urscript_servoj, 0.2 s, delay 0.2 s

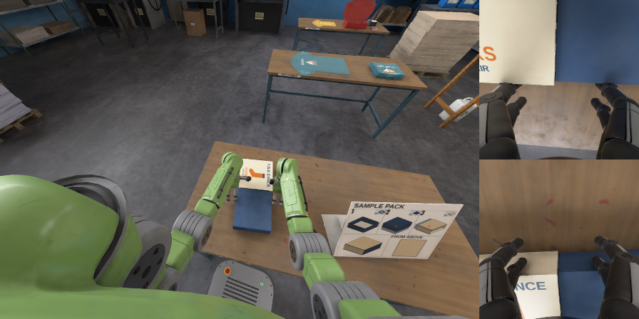R joints -18 13 20 61 142 115 -29, 532 -54 50, 1 0 -100, -99 -14 -1, 111, tips 18 -64 146, 18 64 147, -18 64 146, -18 -65 147. L joints -3 -15 62 42 34 -108 49, 487 177 50, -1 0 -100, -98 -20 0, 112, tips 18 64 147, 18 -63 146, -18 -64 146, -18 64 147. Torso joints 832. Base. Camera 106 23 851, 58 18 -79, 30 -96 0
servoj([-0.3094, 0.2342, 0.3484, 1.0698, 2.4711, 2.0105, -0.4980]) # right
rq_move(30) # right
set_thumb([0.018, -0.064, 0.146]) # right
set_index([0.018, 0.064, 0.147]) # right
set_middle([-0.018, 0.064, 0.146]) # right
set_ring([-0.018, -0.065, 0.147]) # right
servoj([-0.0544, -0.2703, 1.0856, 0.7304, 0.5953, -1.8802, 0.8546]) # left
rq_move(29) # left
set_thumb([0.018, 0.064, 0.147]) # left
set_index([0.018, -0.063, 0.146]) # left
set_middle([-0.018, -0.064, 0.146]) # left
set_ring([-0.018, 0.064, 0.147]) # left
set_torso([0.832])
set_base([0.000, 0.000, 0.0000])

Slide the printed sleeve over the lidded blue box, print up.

servoj([-0.3188, 0.2357, 0.3487, 1.0682, 2.4717, 2.0156, -0.4947]) # right
set_thumb([0.018, -0.064, 0.147]) # right
set_middle([-0.018, 0.065, 0.146]) # right
set_ring([-0.018, -0.062, 0.147]) # right
servoj([-0.0635, -0.2680, 1.0851, 0.7291, 0.5964, -1.8775, 0.8593]) # left
rq_move(33) # left
set_thumb([0.020, 0.063, 0.146]) # left
set_index([0.018, -0.062, 0.146]) # left
set_base([-0.030, -0.004, 0.0000])
